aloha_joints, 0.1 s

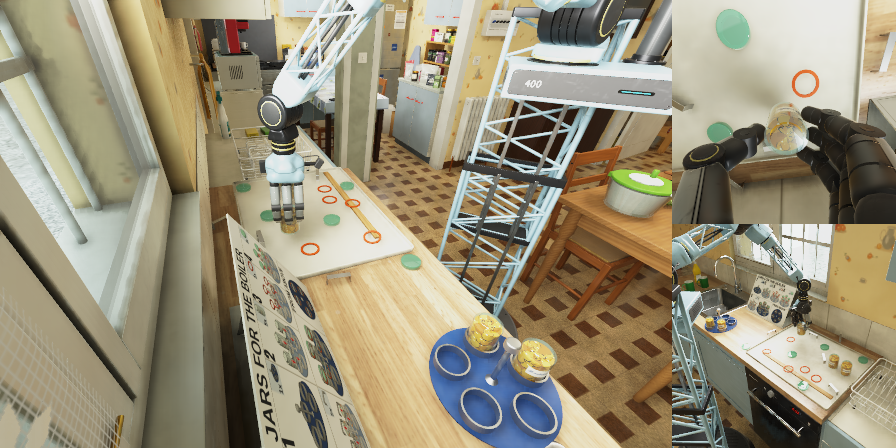R joints 30 70 -33 86 54 40 -123, 507 -584 126, 0 -1 -100, 82 57 0, 53, tips 0 -36 176, 30 30 177, 0 40 179, -30 30 177. Torso joints 874. Camera 1113 -154 589, -75 -34 -57, -43 90 2
[0.530, 1.227, -0.584, 1.507, 0.936, 0.696, -2.151, 0.35, 0.000, -0.036, 0.176, 0.030, 0.030, 0.177, 0.000, 0.040, 0.179, -0.030, 0.030, 0.177, 0.874]

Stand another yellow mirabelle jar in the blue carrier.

[0.445, 1.183, -0.572, 1.603, 0.960, 0.663, -2.129, 0.25, 0.000, -0.028, 0.174, 0.030, 0.029, 0.177, 0.000, 0.027, 0.176, -0.030, 0.029, 0.177, 0.874]
